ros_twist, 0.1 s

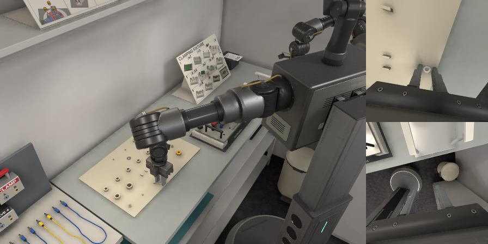R 427 -252 200, 0 0 -100, 50 -87 0, 44. L 258 560 20, 0 0 -100, -87 -50 0, 24. Base. Camera -552 832 1043, 70 -33 -63, -43 -90 0

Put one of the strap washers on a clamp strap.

right_twist: {linear: {x: 0.000, y: 0.000, z: 0.000}, angular: {x: 0.00, y: 0.00, z: 0.00}}
right_gripper: {position: 0.044}
left_twist: {linear: {x: 0.000, y: 0.000, z: 0.000}, angular: {x: 0.00, y: 0.00, z: 0.00}}
left_gripper: {position: 0.000}
cmd_vel: {linear: {x: 0.000, y: 0.000}, angular: {z: 0.00}}
